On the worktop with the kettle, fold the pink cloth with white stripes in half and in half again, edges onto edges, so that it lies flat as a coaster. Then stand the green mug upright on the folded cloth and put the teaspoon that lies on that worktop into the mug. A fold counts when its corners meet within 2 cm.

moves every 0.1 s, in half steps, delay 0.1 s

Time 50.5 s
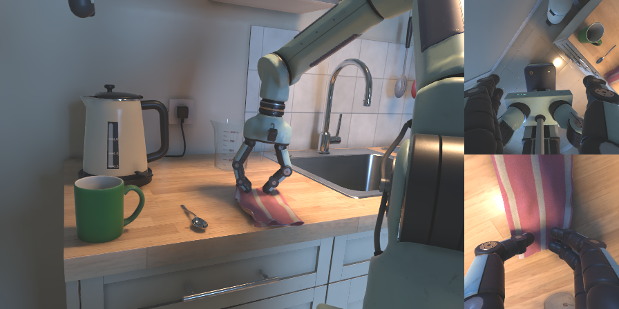C513 R519564457490599501401490503032t500473674i515528677m485527677e579452400 L451481325500600500535500594152t500592677i515409678m485409678e487430246

R497502500499500498500t500491502i500504501m500505501
R493504501t500488501i500505500m500506500
R492504499500500497500t500484501i500508500m500508500
R496506501500500494500t500484501
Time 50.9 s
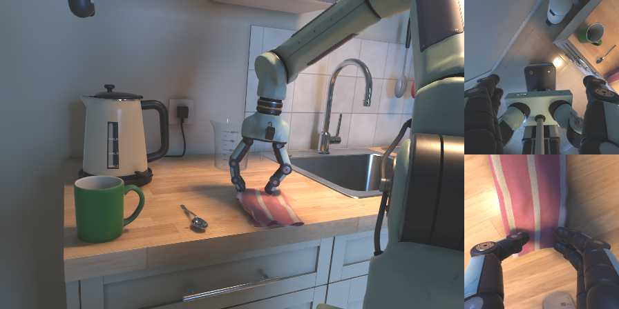C513 R518563457491600500400491502050t500464676i515536678m485536678e579452401 L451481325500600500535500594152t500592677i515409678m485409678e487430246

R498506501499500493500t500487501
R500508500499500493500
R500508500499500490500
R500508500499500490500t500498500
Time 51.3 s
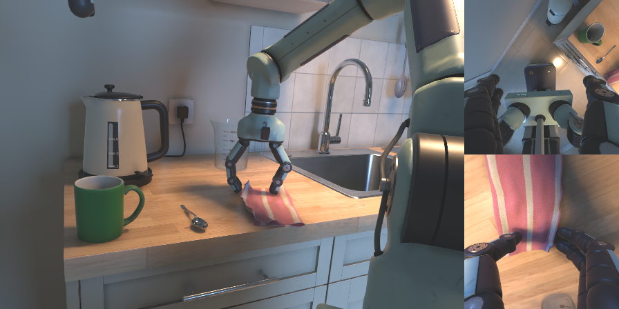C513 R517564457497600500400497502067t500451677i515541678m485541678e576453402 L451481325500600500535500594152t500592677i515409678m485409678e487430246

Rt500501500
Rt500503500
Rt500505500
Rt500505500m500501500
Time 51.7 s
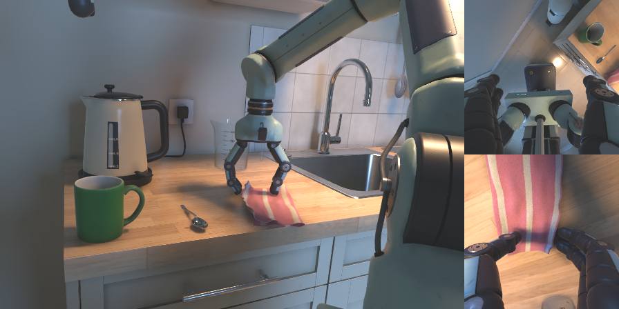C513 R517564457500600500400500502067t500451677i515541678m485541678e575454403 L451481325500600500535500594152t500592677i515409678m485409678e488430246

Rt500506500
Rt500505500
Rt500505500
Rt500502500
Rt500503499i500497500m500497500
Rt500505499i500495500m500495500
Ri500496500m500496500
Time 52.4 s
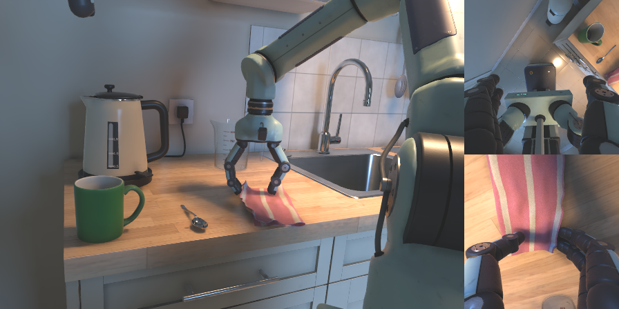C513 R517564457501600500400501502061t500457677i515541678m485541678e575454403 L451481325500600500535500594152t500592677i515409678m485409678e488430246

Ri500496500m500496500
R503498500t500502500
R502484499
R502470499
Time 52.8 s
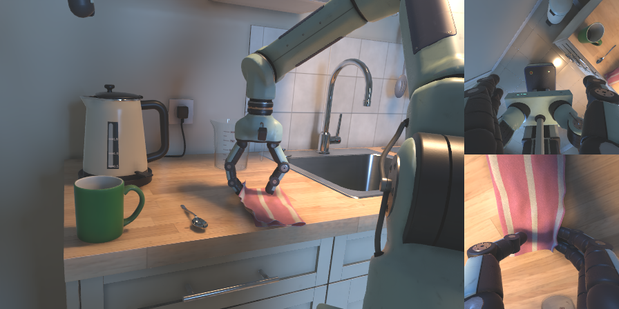C513 R517564457500600500400500502053t500461676i515537678m485537678e575454403 L451481325500600500535500594152t500592677i515409678m485409678e487430246

R500464497500502500500t500498501i500502500m500502500
R500466497500506500500t500495501i500505500m500505500
R502470493500518500500
R502474490500526500500i500503500m500503500
